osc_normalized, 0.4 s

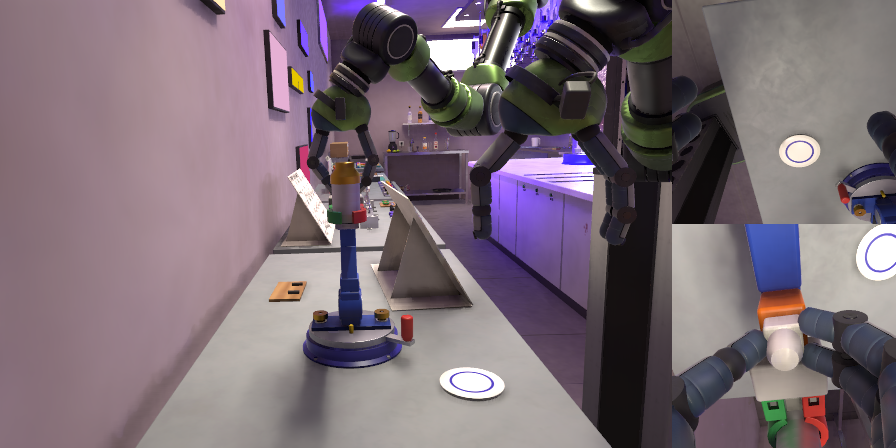R 599 119 332, -2 1 -100, -96 27 2, 16, tips 0 -17 145, 12 17 146, -12 17 146. L 488 461 320, 0 0 -100, 88 -47 0, 99, tips 0 59 145, 12 -57 147, -12 -57 147. Base. Camera 791 873 415, -22 -96 -18, -97 23 -4

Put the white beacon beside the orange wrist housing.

[-0.003, 0.004, -0.005, 0.000, 0.000, 0.000, 0.67, 0.000, -0.104, 0.037, 0.000, 0.091, 0.028, 0.000, 0.098, 0.032, 0.000, 0.000, 0.000, 0.000, 0.000, 0.000, -0.58, 0.000, 0.000, 0.000, 0.000, 0.000, 0.000, 0.000, 0.000, 0.000, 0.000, 0.000, 0.000]
